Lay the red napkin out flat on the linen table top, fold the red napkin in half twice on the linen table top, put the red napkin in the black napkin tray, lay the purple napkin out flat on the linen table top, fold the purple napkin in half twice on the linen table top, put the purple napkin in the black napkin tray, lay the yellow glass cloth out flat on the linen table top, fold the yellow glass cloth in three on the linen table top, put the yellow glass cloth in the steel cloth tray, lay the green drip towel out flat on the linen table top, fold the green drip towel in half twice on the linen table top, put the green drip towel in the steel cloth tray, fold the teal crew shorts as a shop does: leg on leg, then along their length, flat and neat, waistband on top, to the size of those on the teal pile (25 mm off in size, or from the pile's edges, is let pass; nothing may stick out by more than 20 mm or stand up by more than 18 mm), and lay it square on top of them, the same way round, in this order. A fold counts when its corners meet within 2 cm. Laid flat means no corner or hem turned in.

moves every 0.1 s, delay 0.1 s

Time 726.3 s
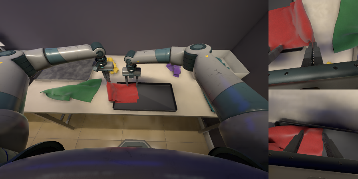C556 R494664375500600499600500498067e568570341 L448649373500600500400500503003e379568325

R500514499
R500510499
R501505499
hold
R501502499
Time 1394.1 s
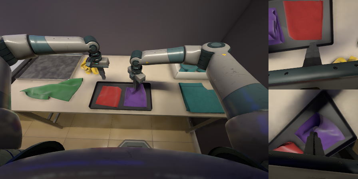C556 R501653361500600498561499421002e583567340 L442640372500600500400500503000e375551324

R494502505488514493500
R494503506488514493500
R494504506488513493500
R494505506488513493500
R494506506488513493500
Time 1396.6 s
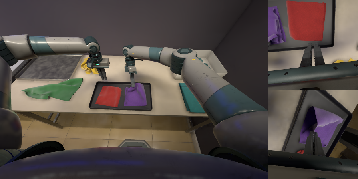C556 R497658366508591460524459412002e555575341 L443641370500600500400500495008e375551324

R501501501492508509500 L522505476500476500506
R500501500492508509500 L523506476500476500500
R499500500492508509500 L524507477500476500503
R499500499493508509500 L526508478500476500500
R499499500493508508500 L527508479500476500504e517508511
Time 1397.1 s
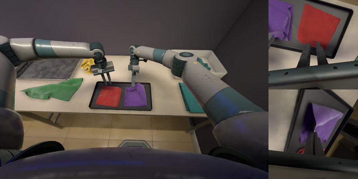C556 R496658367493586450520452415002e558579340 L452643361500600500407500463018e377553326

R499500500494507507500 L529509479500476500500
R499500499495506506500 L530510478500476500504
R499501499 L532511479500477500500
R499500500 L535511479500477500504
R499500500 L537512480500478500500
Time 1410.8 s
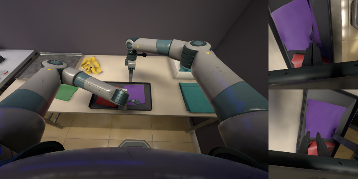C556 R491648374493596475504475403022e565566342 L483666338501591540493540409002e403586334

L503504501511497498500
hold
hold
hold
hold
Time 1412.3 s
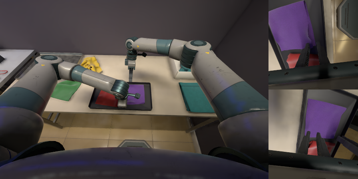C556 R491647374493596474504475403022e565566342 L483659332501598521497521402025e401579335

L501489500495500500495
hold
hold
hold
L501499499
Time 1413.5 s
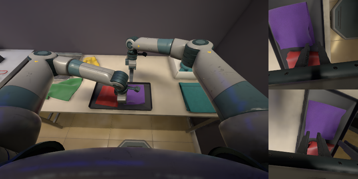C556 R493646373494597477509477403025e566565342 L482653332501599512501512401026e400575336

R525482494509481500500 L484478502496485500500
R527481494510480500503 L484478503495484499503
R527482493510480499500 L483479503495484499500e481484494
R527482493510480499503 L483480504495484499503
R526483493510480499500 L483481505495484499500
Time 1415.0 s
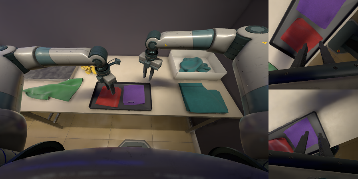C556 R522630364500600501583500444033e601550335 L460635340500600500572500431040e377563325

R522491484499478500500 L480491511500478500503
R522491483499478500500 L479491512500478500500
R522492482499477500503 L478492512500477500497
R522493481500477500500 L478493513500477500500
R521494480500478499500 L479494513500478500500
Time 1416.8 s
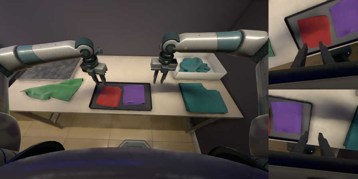C556 R537626352500600500600500497036e618548326 L444631350500600499598500479040e366561317

hold
B502501500
B508506500
B517512500
B526518500
B534523500
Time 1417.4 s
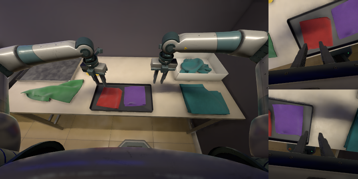C555 R537626353500600501600500497036e618548327 L444630351499600500598501479040e366561317

B541528500
B546531501
B549534501
R500498498 B551535500
B551535500
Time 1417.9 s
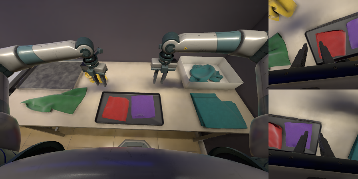C556 R537626352500600500600500497036e618548326 L444631350500600499598500479040e366561317

B550534501
B547533500
B543530500
B537526500
B530521501
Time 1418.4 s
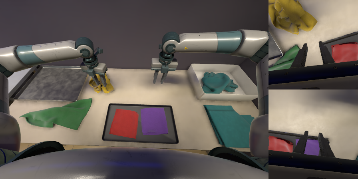C556 R538626351500600500600500497036e620547323 L444631349500600499598500479040e368561314

B522515500
B513509500
hold
hold
hold
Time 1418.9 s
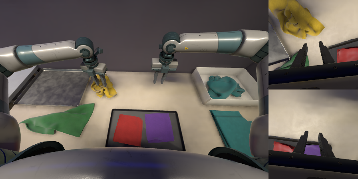C556 R538626351500600500600500497036e619547325 L444631349500600499598500479040e366560316

hold
hold
hold
L500499499
hold
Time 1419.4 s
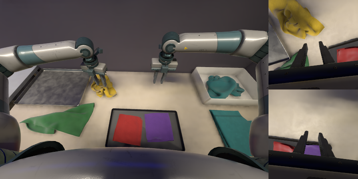C556 R538626352500600500600500497036e618548326 L444631350500600499598500479040e366561317

hold
hold
hold
L504507501
L510515502
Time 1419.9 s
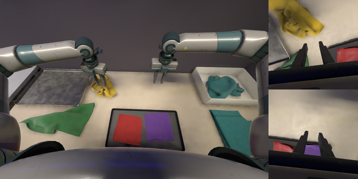C556 R537626352500600500600500497036e618548326 L444631350500600499598500479040e366561317

L517528504
L522537507500500501503
L524543508
L526544509501500501500
L526545508501500501496
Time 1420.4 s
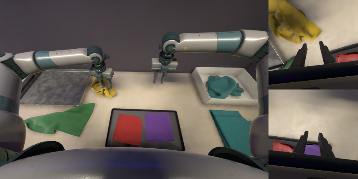C556 R537626352500600500600500497036e618548326 L451644353499600499598501479043e372567321

L525544508501500500495
L521538507501500500500
L516530506
L510518503
hold
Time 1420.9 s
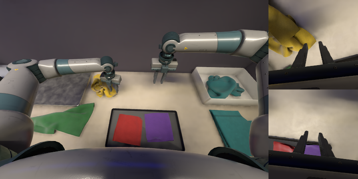C556 R537626352500600500600500497036e618547326 L460660356498600499598502479038e382578326

L502502500501500500500
hold
hold
L500499499
L500505499
L499515499
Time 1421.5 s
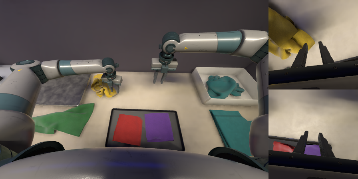C556 R537626352500600500600500497036e618548326 L461662356498600500598502479038e384580326

L498525500
L498530500
L498527499
hold
hold
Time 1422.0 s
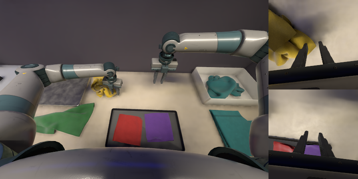C556 R537626352500600500600500497036e618547326 L460671357498600500598502479038e385585325

L500502499
hold
hold
L500501499500500500495
L501501499500500500490
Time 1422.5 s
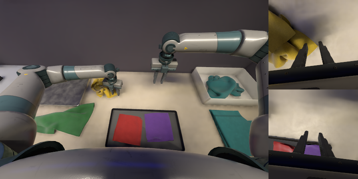C556 R537626352500600500600500497036e618548326 L460672357498600500598502479038e385585325

L502502499
L504502498500500499492
L504502498
L504502497500500499496
L504502497
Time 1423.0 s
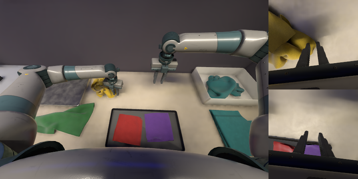C556 R537626352500600500600500497036e618548326 L461672357498600501598502479018e386586326

L505502497499500500494
L505502497
L504502498500500500496
L504502498
L504503498
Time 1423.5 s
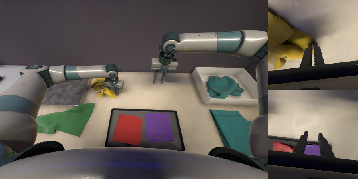C556 R537626352500600500600500497036e618548326 L463672357498600501598502479007e387586326

L504502497
L505502497
hold
hold
hold
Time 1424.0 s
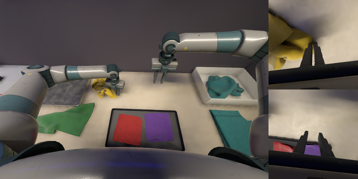C556 R537626352500600500600500497036e618548326 L464672356498600501598503479007e388586327

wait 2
L500497498
L499492498
L499483498499500500495
L499474500
L500462502500500499500
L500453505
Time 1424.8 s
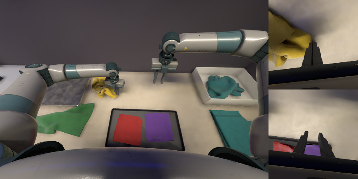C556 R537626352500600500600500497036e618547326 L464667356498600500598502479002e387583327

L501446510500500499500
L501444513
L502443515
L502443515
L503441514500500499500
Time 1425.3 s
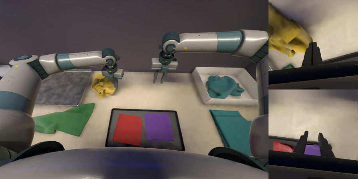C556 R537626352500600500600500497036e618547326 L464647360499600500598501479002e386574329

L504439514
L507437513e510465511
L509437512
L513436512
L515438511
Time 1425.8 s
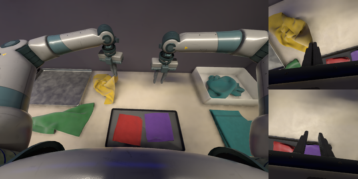C556 R537625352500600500600500497036e618547326 L466622366500600500598500479002e388560333

L513446509
L511458506
L506474503
hold
hold
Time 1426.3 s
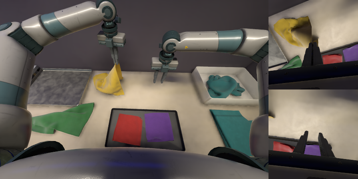C556 R537625352500600500600500497036e618547326 L471601370500600500598500479002e394548337

hold
hold
hold
hold
R500498499 L500498499
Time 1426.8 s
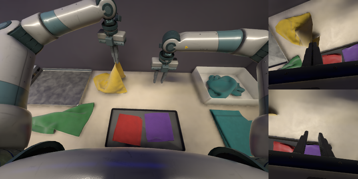C556 R537625352500600500600500497036e618547326 L472600370500600500598500479002e395548337

R500494499 L500494499e503493501
R500488499e499491501 L500488499e502487501
R500481499e499483501 L500480499e502480501
R500473498e499475501 L500473498e502474501
R500468498e499471501 L499468498e502470501
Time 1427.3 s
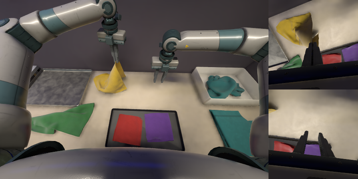C556 R537624352500600500600500497036e618546326 L472599371500600500598500479002e395546336

R500463498e499468501 L499463498e503467501
R500464499e499468501 L499464499e503469501
R500466499e499469501 L500466499e503470501
R500469499e498471501 L500469499e502471501
R500471499e499473501 L500470499e503472501
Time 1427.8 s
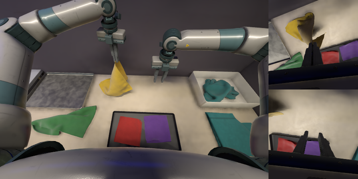C556 R538623352500600500600500497036e618544326 L471598371500600500598500479002e395544337

R499473499e498475501 L500473499e502474501
R499475498e499477501 L500475498e502477501
R499474498e499476501 L500474498e502476501
R500472499e499474501 L500472498e502474501
R500470499e499472501 L500470499e502472501
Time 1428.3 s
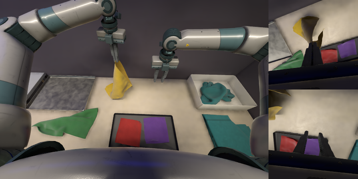C556 R537622352500600500600500497036e618545326 L472598370500600500598500479002e395545336

R500471499e499472501 L500470499e502472501
R500473498e499473501 L500472499e502473501
R500477499e499477501 L500477498e502476501
R500484499e499484501 L499484498e502483501
R500491499
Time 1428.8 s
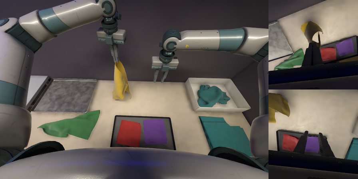C556 R537623352500600500600500497036e618546326 L472599371500600500598500479002e395546337

L499496499
hold
hold
hold
hold
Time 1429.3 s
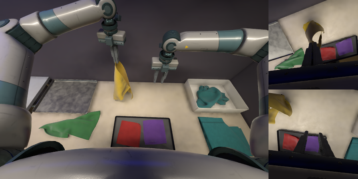C556 R537624352500600500600500497036e618547326 L471600370500600500598500479002e395546336

hold
hold
hold
hold
hold
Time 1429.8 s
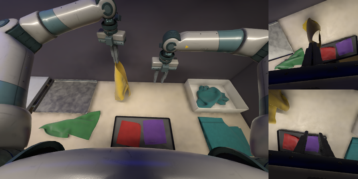C556 R537624352500600500600500497036e618547326 L471600370500600500598500479002e395546336

hold
hold
hold
hold
hold
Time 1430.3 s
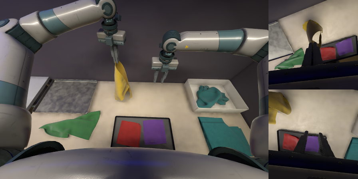C556 R538624352500600500600500497036e618547326 L471600370500600500598500479002e395546336

hold
hold
hold
hold
hold
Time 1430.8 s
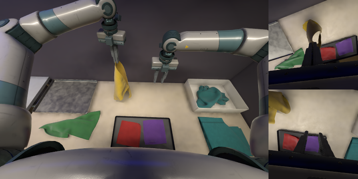C556 R537624352500600500600500497036e618547326 L471600370500600500598500479002e395546336

hold
hold
hold
hold
hold
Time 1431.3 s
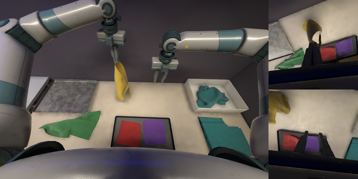C556 R537624352500600500600500497036e618547326 L471600370500600500598500479002e395546336

hold
hold
R500501498501503502500 L500497498500499500500
R500503498502507504500 L500495498500497500500
R501506498503512507500 L501491498500494500500
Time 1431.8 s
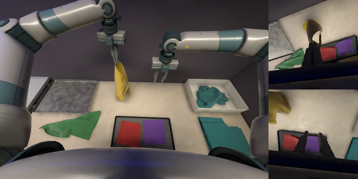C556 R538624352499600501600501495036e618547325 L471599370500600500598500480002e395546336

R502508498504516509500 L501489498500492500500
R502509498505519511500 L501488499500491500500
R502510499506520512500 L501488499500491500500
R501510500506520512500 L501488499500490500500
R500511500505520512500 L501488499500490500500
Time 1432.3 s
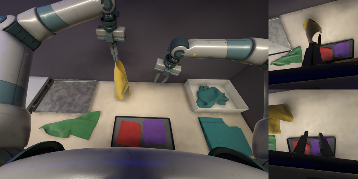C556 R538628352487599509595515472036e626552320 L472595370500600500600500491002e395544337

R500511500505520512500 L501488498500490500500e504490501
R500511500505520512500 L501488498500490500500e503486500
R499511500506520512500 L501489498500490500500e502483499
R499511500506520512500 L501489498500490500500
R498511501506520512500 L501489498500490500500
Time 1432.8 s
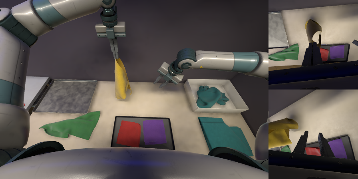C556 R538633352475594522579533448036e635560312 L472591370500600500600500505002e396539336

R498511501505520512500 L501489498500490500500e503490500
R498511501504519514500 L501490499500490500500
R497511501502517515500 L501490499500489500500
R497512501501516517500 L502490498500488500500
R496512501501516517500 L502489497500487500500
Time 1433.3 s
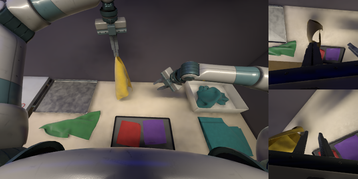C556 R538639353465587535555549432036e640569304 L473587370500600500598500520002e397535336

R495512501500516518500e511522478 L502489497500486500500
R493512501500515518500 L502490497500486500500
R493512501500515519500 L503490497500486500500
R492513502500515518500 L503490497500487500500
R492512502500516518500 L504490497500487500500
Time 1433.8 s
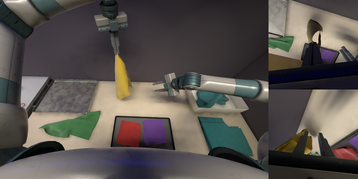C556 R535644354453577544524559423036e645579294 L474583370499600500592501539002e398532336

R492513503500516518500 L503491497500487500500
R492513503500516519500 L503492497500486500500
R492513503500515519500 L502493497500486500500
R491512503500515519500 L502493497501487500500
R491513503500514519504e491545469 L502494497501488500500
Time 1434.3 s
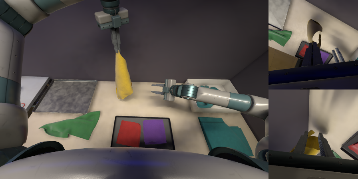C556 R532649356445564554491560420036e645592285 L476580369499600499583501556002e399530337

R490513503498512520500e488547467 L502495497500490500500
R488514502497510521497 L502495497500491500500
R486513503497509521500e482546467 L502496498500493499500
R484513504497508522500e477547468 L502496498500493499500
R482513505496508522500 L501496498500494500500
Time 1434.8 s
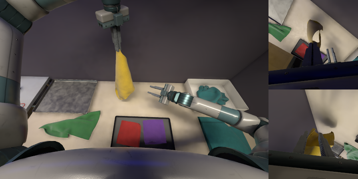C556 R527655358438549561462550422037e641610272 L477578369500600500574500567002e400528337

R480513505496508522500e468548470 L501496497500494500500
R478512506496508522500 L501496497500494500500
R477513507496508522505e459548471 L501497497500494500500
R476513508496508522500 L501497498500494500500
R475513508496508522500 L501497498500494500500
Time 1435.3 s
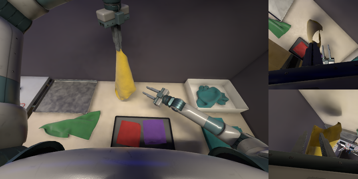C556 R519661361432532565441529424042e629629260 L478577368500600499568501573002e401527337

R474513508496508522500e452538480 L501498498501494500500
R474513508497508522500 L501498498501494500500
R477511507497507519500 L501498498500494500500
R482509505498506515503
R489505503498504509500 L500499498500497500500
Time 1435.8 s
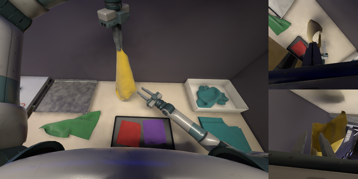C556 R509667364431515571429505430042e611643252 L479577368500600500562501579002e402526337

R494502501499502504496
L500499498
hold
hold
hold
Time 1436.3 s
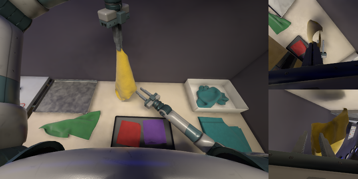C556 R507668365432512573427500432040e606646251 L479577368500600500560501580002e402526337

hold
hold
hold
hold
L499499498
hold
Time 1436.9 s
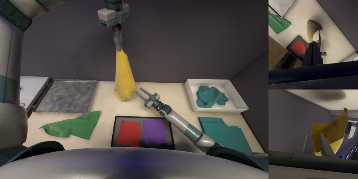C556 R507668365432513573427500432040e606646251 L479577368500600500560501580002e402526337

hold
hold
hold
hold
hold
